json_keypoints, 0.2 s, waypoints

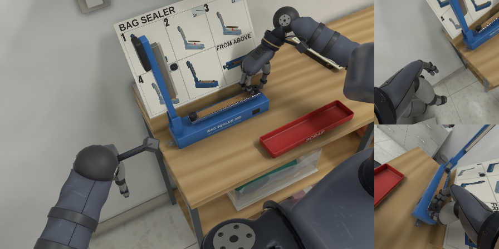R 582 -128 90, 0 0 -100, -1 100 0, 22, tips 17 29 124, 24 66 125, 7 66 125, -9 40 60, -21 39 54. L 396 358 184, 0 0 -100, -100 0 0, 70, tips 15 -4 125, 24 -89 126, 6 -89 125, -10 -40 66, -22 -39 60. Base. Camera -74 310 810, 64 -19 -74, -41 -90 -12
{"right": {"points": [581.7, -127.1, 209.5, 582.1, -148.9, 89.6, 581.5, -106.4, 89.4], "thumb": [17.2, 28.6, 124.2], "index": [23.6, 65.9, 125.2], "middle": [6.6, 66.3, 125.2], "ring": [-9.2, 39.8, 59.9], "little": [-21.2, 39.3, 54.1]}, "left": {"points": [395.7, 358.5, 304.0, 350.6, 358.4, 184.1, 440.6, 358.5, 184.0], "thumb": [15.2, -4.2, 124.5], "index": [23.7, -89.0, 125.6], "middle": [6.0, -89.5, 125.3], "ring": [-9.9, -40.0, 65.6], "little": [-21.7, -38.8, 59.9]}, "base": [0.0, 0.0, 0.000]}

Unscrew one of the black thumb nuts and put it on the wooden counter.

{"right": {"points": [581.4, -127.7, 208.4, 573.1, -150.9, 88.5, 589.3, -105.7, 88.3], "thumb": [16.2, 26.5, 124.2], "index": [23.7, 69.4, 125.4], "middle": [6.5, 69.6, 125.3], "ring": [-9.3, 39.9, 59.9], "little": [-20.8, 39.3, 54.3]}, "left": {"points": [395.2, 357.6, 304.6, 349.9, 357.6, 184.6, 440.4, 357.7, 184.6], "thumb": [15.4, -3.8, 124.5], "index": [23.7, -89.2, 125.5], "middle": [6.0, -89.6, 125.3], "ring": [-9.9, -40.1, 66.2], "little": [-21.2, -39.0, 59.8]}}
